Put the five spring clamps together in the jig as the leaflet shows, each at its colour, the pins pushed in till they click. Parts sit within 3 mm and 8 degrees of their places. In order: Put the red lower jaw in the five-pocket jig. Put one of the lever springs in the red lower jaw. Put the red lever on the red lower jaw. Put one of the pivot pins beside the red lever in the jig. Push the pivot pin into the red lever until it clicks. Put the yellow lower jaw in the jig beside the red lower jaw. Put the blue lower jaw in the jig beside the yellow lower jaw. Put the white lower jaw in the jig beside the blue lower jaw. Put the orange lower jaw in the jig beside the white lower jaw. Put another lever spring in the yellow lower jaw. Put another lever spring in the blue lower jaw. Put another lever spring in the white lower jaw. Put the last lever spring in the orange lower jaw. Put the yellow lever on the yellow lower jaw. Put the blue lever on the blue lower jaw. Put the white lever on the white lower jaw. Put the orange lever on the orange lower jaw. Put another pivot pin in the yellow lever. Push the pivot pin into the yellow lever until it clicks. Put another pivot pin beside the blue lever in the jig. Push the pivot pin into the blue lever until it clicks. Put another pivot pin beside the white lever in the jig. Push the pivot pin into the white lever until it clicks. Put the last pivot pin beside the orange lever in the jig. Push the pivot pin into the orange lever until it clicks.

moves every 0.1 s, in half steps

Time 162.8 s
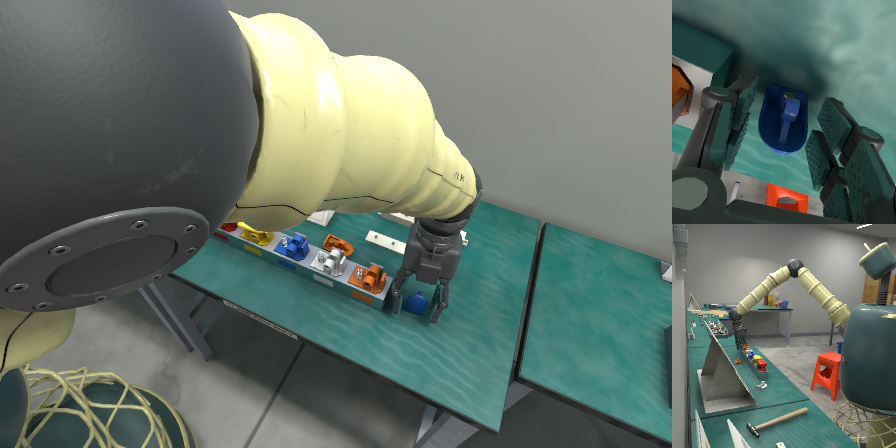C551 R536651326496599484596499471051e478517271

R495500481564500482500
R495502481561500483500
R495504483555500484500
R497506483551500484500
R496506487545500487500
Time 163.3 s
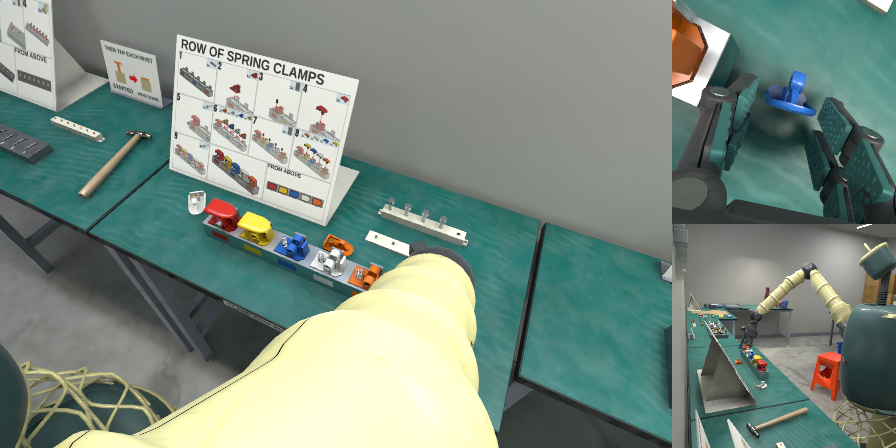C551 R535652322512593536596499471051e478517229

R496504489536500489500
R497502493519500493500
R498502498506500499500
hold
hold
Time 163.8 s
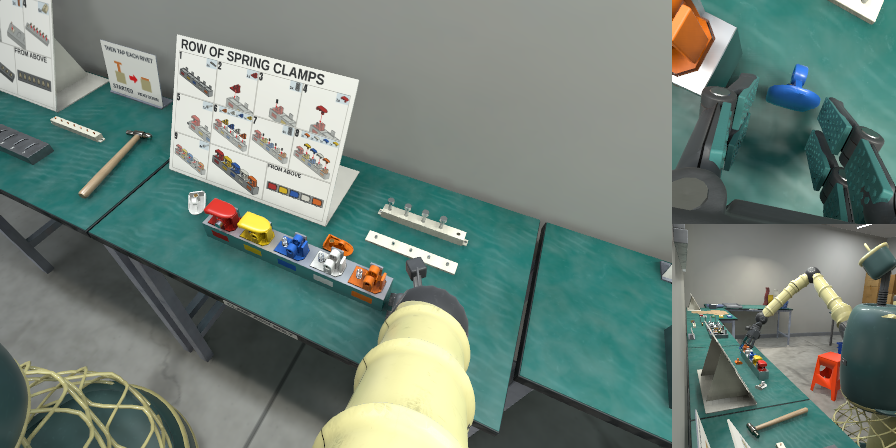C551 R535652321515587548596500471051e479523216

hold
hold
R500498502498500500475
hold
hold
